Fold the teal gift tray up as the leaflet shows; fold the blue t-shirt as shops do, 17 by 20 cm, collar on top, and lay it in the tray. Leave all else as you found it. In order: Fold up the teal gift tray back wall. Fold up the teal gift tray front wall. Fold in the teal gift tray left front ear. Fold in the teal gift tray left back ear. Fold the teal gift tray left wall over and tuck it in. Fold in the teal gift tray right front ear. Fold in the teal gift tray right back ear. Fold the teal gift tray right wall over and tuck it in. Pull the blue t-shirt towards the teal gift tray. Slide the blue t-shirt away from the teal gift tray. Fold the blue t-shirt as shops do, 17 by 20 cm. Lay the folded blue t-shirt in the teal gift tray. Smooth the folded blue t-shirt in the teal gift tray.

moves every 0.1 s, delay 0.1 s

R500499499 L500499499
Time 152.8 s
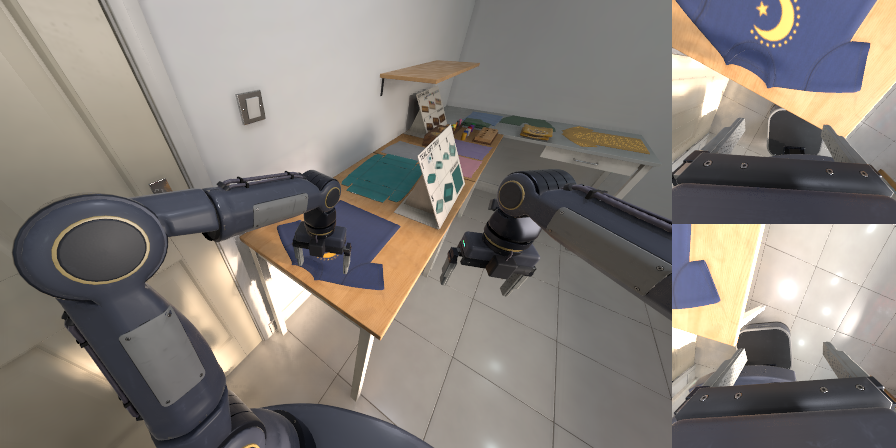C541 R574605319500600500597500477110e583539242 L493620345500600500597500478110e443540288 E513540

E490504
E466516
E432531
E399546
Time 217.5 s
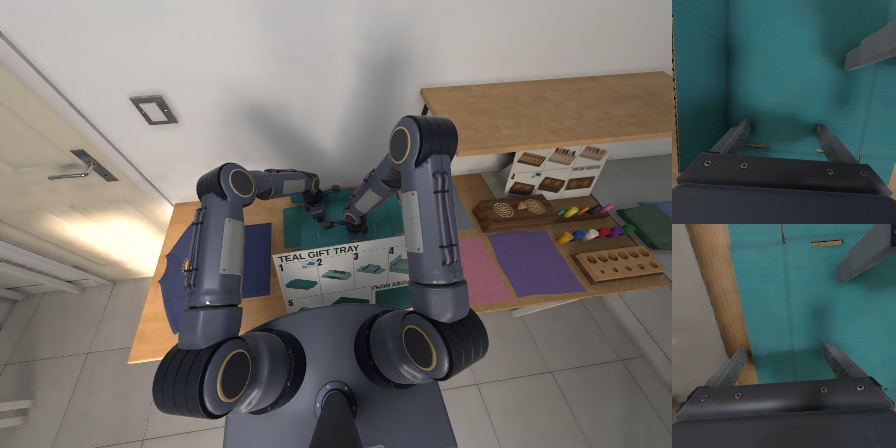C558 R518700351500600505486495599108e539568331 L490701381520598503514500401095e444594329 E492558

R499507501
hold
hold
R501501499500500500497
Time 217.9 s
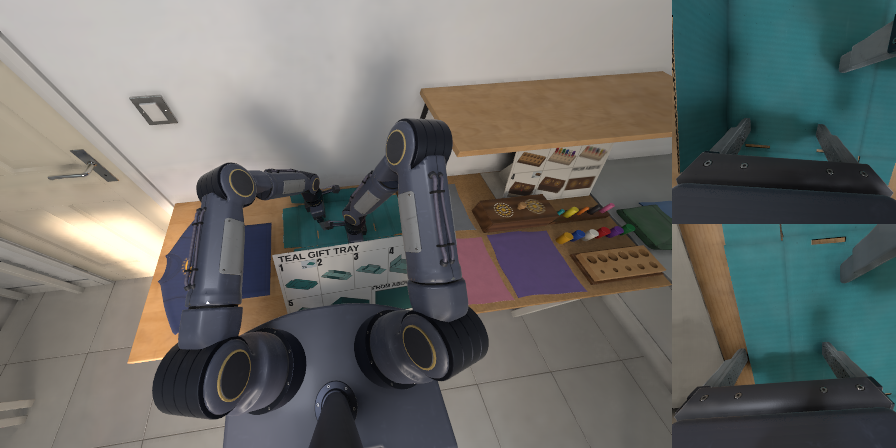C558 R517702352500600504486496599108e539569331 L490701381520598503514500401095e444594329 E492558

hold
hold
R500501499501500500496
hold
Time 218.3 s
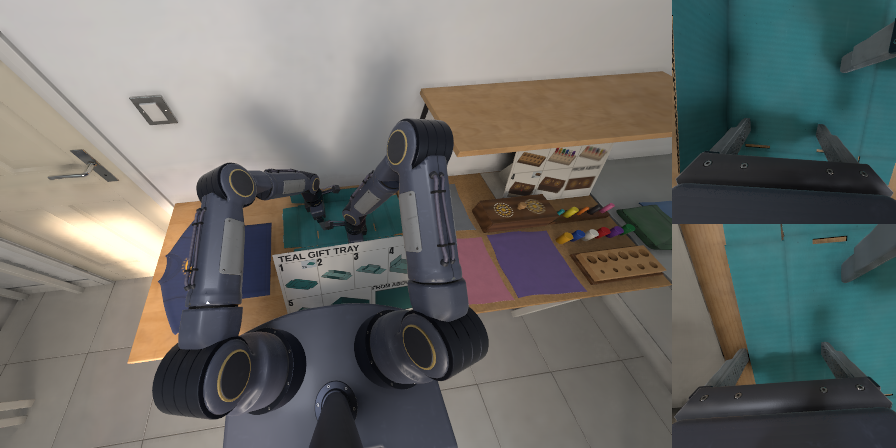C558 R518702352500600504487496599104e539570332 L490701381520598503514500401095e444594329 E492558

R500501501501500500497
hold
R500500502501500500497
hold
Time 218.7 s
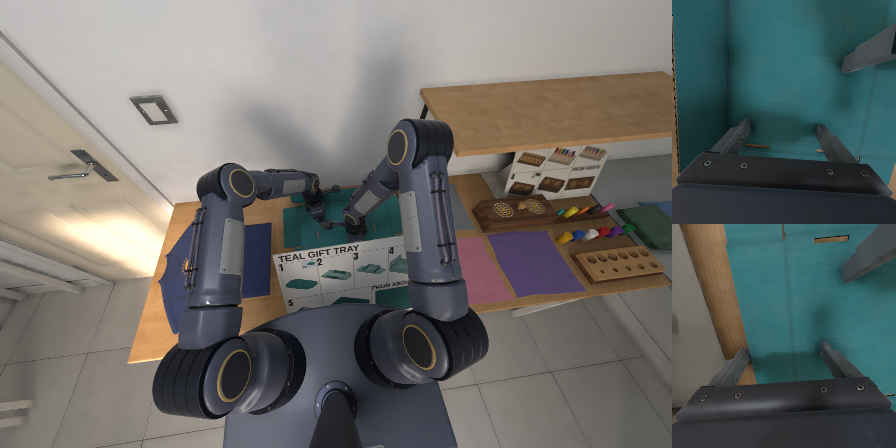C558 R517702352500600503487497599099e539570332 L490701381520598503514500401095e444594329 E492558

R500500501502500500497
hold
R500500502501500500497
hold
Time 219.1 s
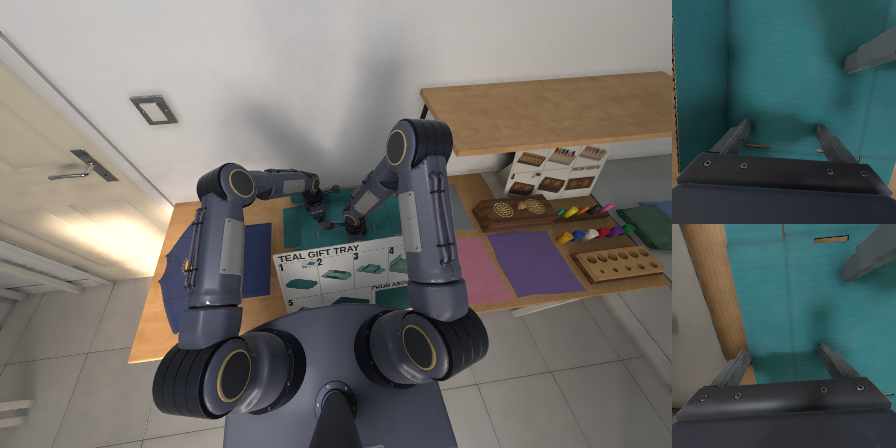C558 R518702351500600503487497599096e539570332 L490701381520598503514500401095e444594329 E492558

hold
L500507496
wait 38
R500498503
R499495503
R498491503
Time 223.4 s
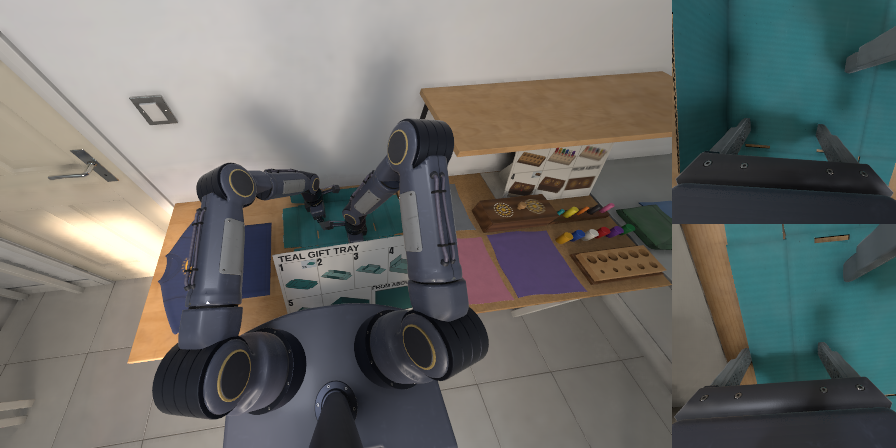C558 R518701351500600503487497599096e539569332 L490701381521598503514500401095e444594329 E492558

R497489503
R497492503502500501500
hold
hold
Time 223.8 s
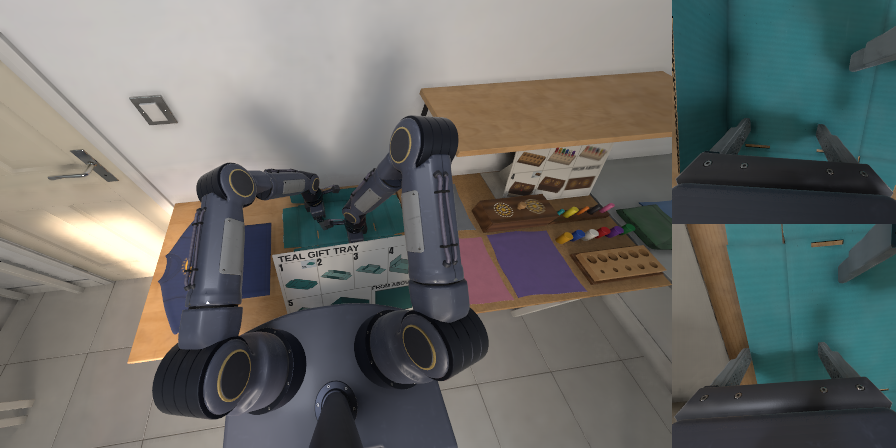C558 R517699351500600504486496599096e540568330 L490701381520598503514500401095e444594329 E492558

R498498503
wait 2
R498494503
R498490504
R498488505
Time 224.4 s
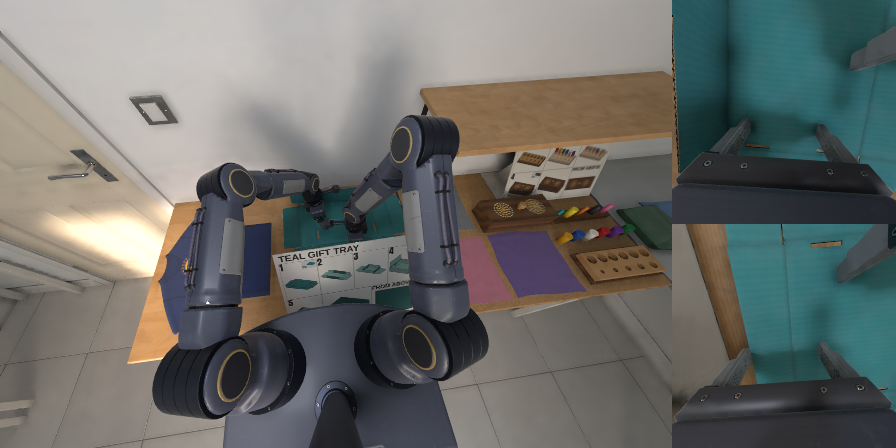C558 R518698352500600504486496599096e540567330 L490701381520598503514500401095e444594329 E492558

R498488506
R498487508
R497487509 L500507496
R497487509
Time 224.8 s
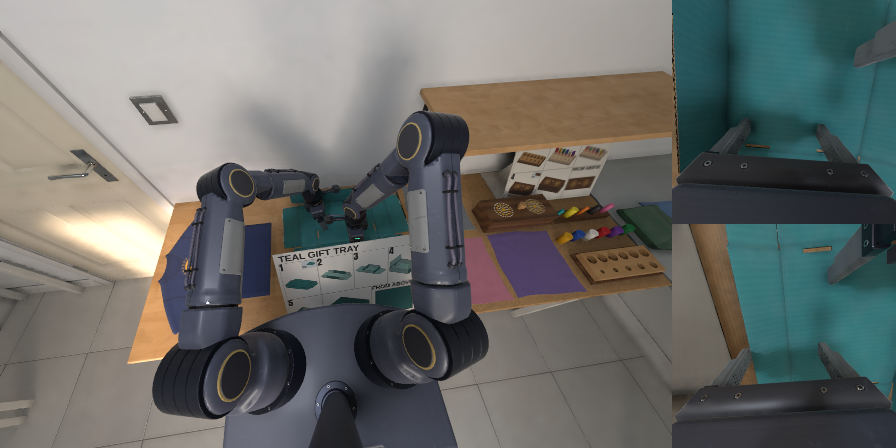C558 R517694354500600504486496599096e543564329 L490701381521598503515500401095e444594329 E492558

R497488509
R497489509
R496491508
R499496503500500500497
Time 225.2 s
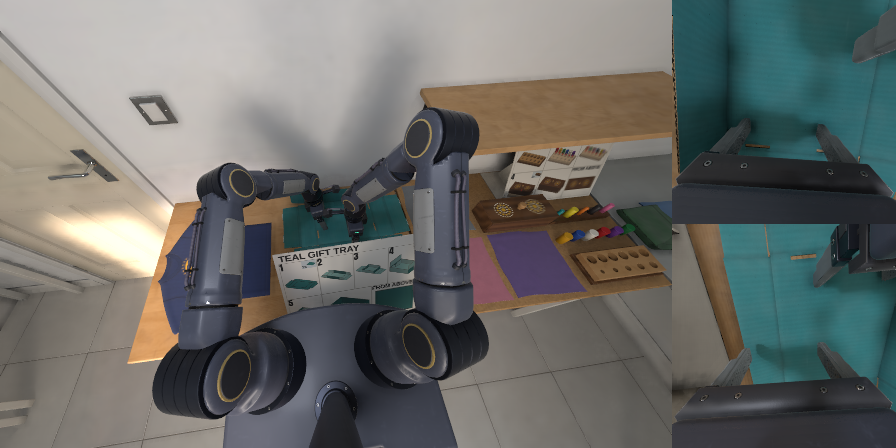C558 R517690357499600505487495599094e545563328 L490701381521598503515500401095e444594329 E492558

hold
hold
R499499499500500500497
hold
